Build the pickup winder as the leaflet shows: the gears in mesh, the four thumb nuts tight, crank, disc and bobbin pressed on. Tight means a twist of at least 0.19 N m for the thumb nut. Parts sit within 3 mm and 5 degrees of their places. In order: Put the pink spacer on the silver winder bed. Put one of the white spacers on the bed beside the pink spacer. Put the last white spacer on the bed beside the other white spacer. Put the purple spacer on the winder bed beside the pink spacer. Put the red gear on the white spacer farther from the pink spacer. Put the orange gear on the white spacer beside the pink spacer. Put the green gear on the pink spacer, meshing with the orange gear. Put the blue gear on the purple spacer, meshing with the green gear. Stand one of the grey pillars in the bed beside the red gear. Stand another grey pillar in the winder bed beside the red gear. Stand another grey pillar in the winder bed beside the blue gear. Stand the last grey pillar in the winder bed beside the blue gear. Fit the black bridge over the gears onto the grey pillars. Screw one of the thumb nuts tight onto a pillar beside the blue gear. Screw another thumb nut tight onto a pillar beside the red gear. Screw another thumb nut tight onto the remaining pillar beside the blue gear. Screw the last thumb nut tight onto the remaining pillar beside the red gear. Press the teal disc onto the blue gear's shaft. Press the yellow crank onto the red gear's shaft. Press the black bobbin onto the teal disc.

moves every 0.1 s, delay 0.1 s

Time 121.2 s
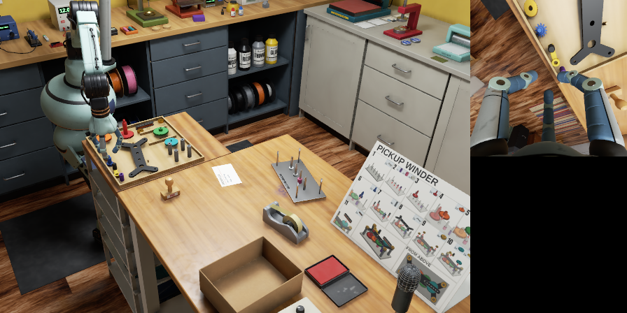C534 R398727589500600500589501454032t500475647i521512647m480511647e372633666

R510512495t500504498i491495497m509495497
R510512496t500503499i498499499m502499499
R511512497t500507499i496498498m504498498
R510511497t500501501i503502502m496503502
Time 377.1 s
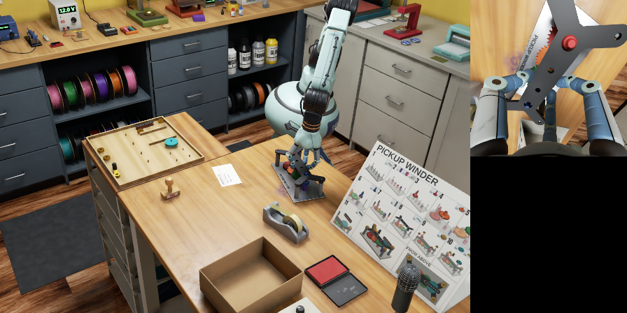C534 R565736587491600500596509527033t500466647i513514643m486514643e595618649

R499503500
R500503500
R500503500
R500502500i493489495
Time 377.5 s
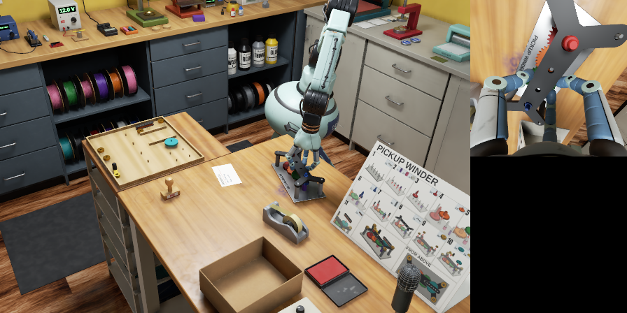C534 R565738587491600500596509527033t500466647i513514643m486514643e595618648

R500502500
R500502500
R500502500
hold
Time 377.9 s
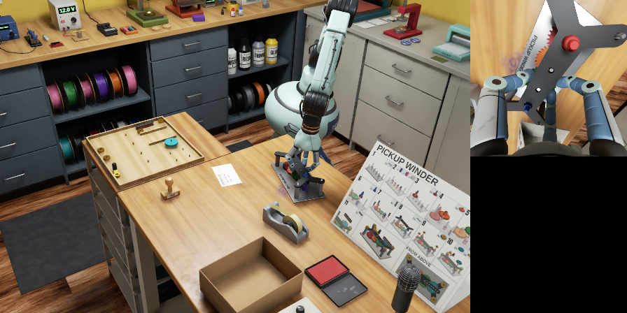C534 R565738587491600500596509527033t500466647i513514643m486514643e595619648

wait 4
R500501500t500509498i497494498m503495498
Rt500501500i499500500m501500500
Rt500498500i502501500m498501500
Rt500496499i504502500m496502500
Rt500490499i516507501m485506501
Rt500488499i524509502m477509502
Rt500495500i519505502m482505503
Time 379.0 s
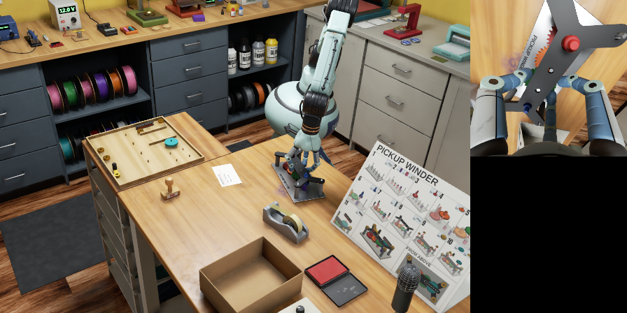C534 R565739587491600500596509527044t500460647i518517644m481517643e595619648

Rt500501500m490502502
Rt500504500i504499501
hold
hold
